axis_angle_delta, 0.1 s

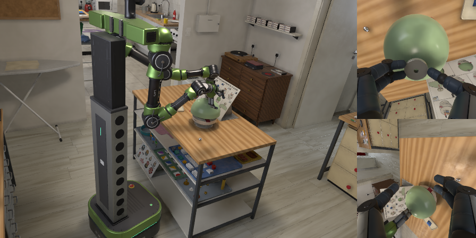R 499 -361 329, 62 -12 -78, -79 0 -62, 72, tips 0 -45 146, 12 44 147, -12 44 147. L 662 -123 243, 0 0 -100, 64 77 0, 38, tips 0 28 130, 12 -27 130, -12 -26 130. Base. Camera -919 -1412 1093, 63 62 -47, 74 -67 9

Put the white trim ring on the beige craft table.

right position: 0.0 0.0 0.0; thumb: 0.0 0.0 0.0; index: 0.0 0.0 0.0; middle: 0.0 0.0 0.0
left position: -0.7 0.6 2.3; rotation: -0.23 -0.24 -0.94 1.9; gripper: 2.3; thumb: 0.0 -0.2 -0.1; index: 0.0 0.1 0.0; middle: 0.0 0.2 0.0
base: 0.0 0.0 0.0
